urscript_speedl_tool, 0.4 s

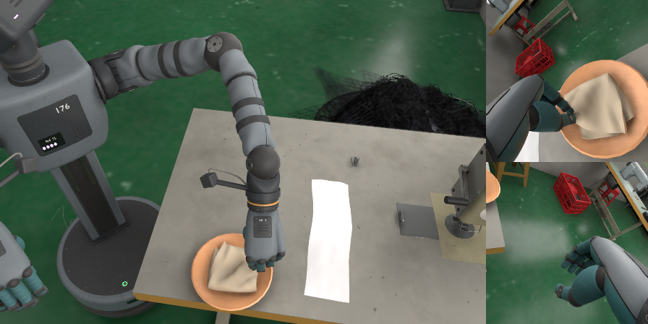R -352 639 258, 0 100 0, 60 0 -80, 28, tips 15 25 124, 21 68 125, 4 68 125, -12 68 122, -28 71 109. L 28 743 342, 0 100 0, -1 0 100, 0, tips 14 -39 126, 16 -54 126, 6 -44 65, -10 -41 58, -21 -40 52. Camera 782, 0 77 63, 100 -1 0

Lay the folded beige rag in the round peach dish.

speedl(in_tool([0.000, 0.000, 0.000, 0.00, 0.00, 0.00]), a=5) # right
rq_move(180) # right
set_thumb([0.000, 0.000, 0.000]) # right
set_index([0.000, 0.000, 0.000]) # right
set_middle([0.000, 0.000, 0.000]) # right
set_ring([0.000, 0.000, 0.000]) # right
set_little([0.000, 0.000, 0.000]) # right
speedl(in_tool([0.058, 0.032, -0.010, -0.01, 0.00, 0.26]), a=5) # left
rq_move(255) # left
set_thumb([0.000, 0.000, 0.000]) # left
set_index([0.000, 0.000, 0.000]) # left
set_middle([0.000, -0.003, -0.003]) # left
set_ring([-0.002, -0.003, -0.003]) # left
set_little([-0.001, -0.002, -0.002]) # left
